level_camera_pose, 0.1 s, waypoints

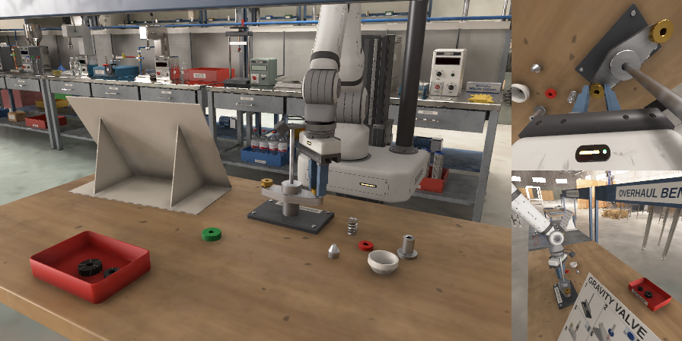R 135 332 877, 0 100 0, -33 0 94, 27. Base. Camera 420, 0 31 95, 100 1 0
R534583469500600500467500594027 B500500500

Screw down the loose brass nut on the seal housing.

R534583469500600500493500600000
